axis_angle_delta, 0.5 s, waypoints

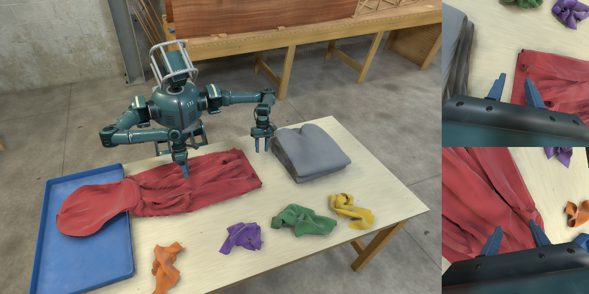R 488 -53 937, 40 8 -91, 90 -24 38, 55. L 474 351 961, 41 -11 -90, -2 -99 11, 40. Base. Camera 1340 -149 1938, -68 22 -70, 30 95 0

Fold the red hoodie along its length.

right position: -0.4 -18.0 5.4; rotation: 0.02 0.29 -0.96 26.4
left rotation: 0.99 0.01 0.16 0.1
base: 0.0 0.0 0.0
